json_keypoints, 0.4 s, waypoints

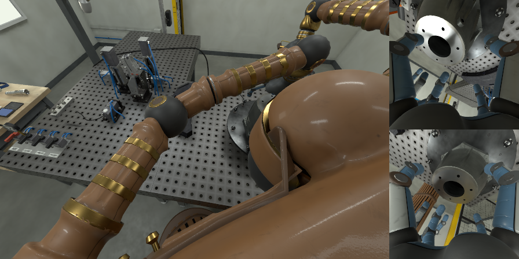R 341 -772 395, -20 35 -92, -88 -48 0, 181, tips 0 -100 179, 100 0 178, 0 100 178, -50 0 179. L 293 -628 393, 21 -35 -91, -53 74 -41, 112, tips 0 99 179, 100 0 178, 0 -32 178, -100 0 178. Camera 93 -52 845, 48 -34 -81, -58 -81 0
{"right": {"points": [365.0, -814.2, 505.3, 429.3, -723.6, 395.1, 253.4, -820.5, 395.8], "thumb": [0.0, -100.1, 178.6], "index": [100.4, -0.1, 178.2], "middle": [0.0, 100.4, 178.2], "ring": [-49.8, 0.2, 179.0]}, "left": {"points": [267.8, -585.9, 502.2, 258.4, -579.4, 365.7, 327.9, -677.5, 420.0], "thumb": [0.0, 99.5, 178.7], "index": [100.1, 0.1, 178.1], "middle": [0.3, -32.0, 178.5], "ring": [-100.1, 0.0, 178.1]}}

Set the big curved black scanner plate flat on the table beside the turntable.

{"right": {"points": [387.1, -809.3, 511.0, 443.2, -730.2, 399.8, 288.6, -805.0, 401.2], "thumb": [0.0, -87.1, 179.0], "index": [80.2, -0.1, 178.9], "middle": [0.0, 80.2, 178.9], "ring": [-52.3, 0.2, 178.9]}, "left": {"points": [336.6, -527.0, 493.0, 321.5, -536.7, 362.2, 396.0, -605.5, 405.0], "thumb": [0.0, 75.0, 178.7], "index": [78.4, 0.1, 178.5], "middle": [0.3, -33.3, 178.6], "ring": [-78.3, 0.0, 178.4]}}
